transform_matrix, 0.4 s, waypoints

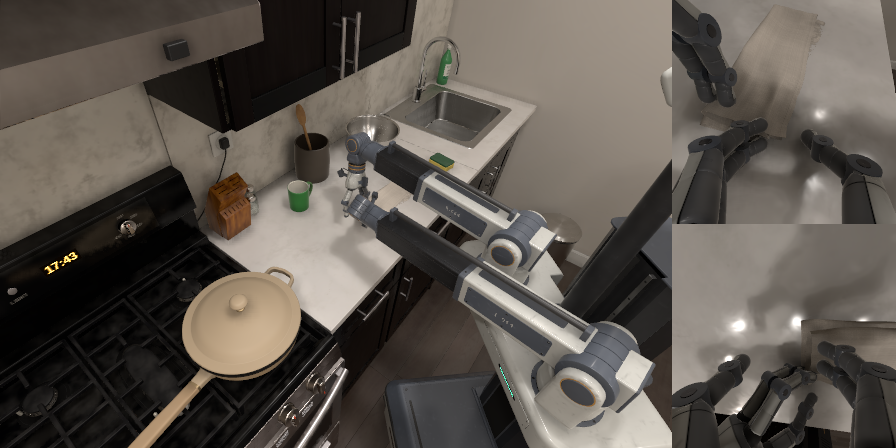R 416 -551 57, 3 23 -97, -72 -67 -17, 73, tips 0 -46 146, 12 44 147, -12 44 147. L 345 -512 23, -35 -54 -76, -84 54 1, 36, tips 0 27 146, 12 -26 146, -12 -26 146. Camera 610 447 952, -9 -71 -69, -99 11 2
right matrix: 0.695 -0.718 0.026 0.416 -0.704 -0.673 0.226 -0.551 -0.145 -0.175 -0.974 0.057; gripper: 0.073; thumb: 0.000 -0.046 0.146; index: 0.012 0.044 0.147; middle: -0.012 0.044 0.147
left matrix: -0.408 -0.842 -0.354 0.345 -0.645 0.540 -0.541 -0.512 0.646 0.008 -0.763 0.023; gripper: 0.036; thumb: 0.000 0.027 0.146; index: 0.012 -0.026 0.146; middle: -0.012 -0.026 0.146

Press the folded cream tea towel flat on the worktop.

right matrix: 0.695 -0.718 0.025 0.415 -0.704 -0.674 0.226 -0.547 -0.145 -0.175 -0.974 0.035; gripper: 0.074; index: 0.012 0.045 0.147; middle: -0.012 0.045 0.147
left matrix: -0.404 -0.842 -0.358 0.345 -0.649 0.540 -0.536 -0.512 0.644 0.016 -0.765 0.019; gripper: 0.037; thumb: 0.000 0.027 0.145; index: 0.012 -0.026 0.147; middle: -0.012 -0.028 0.148
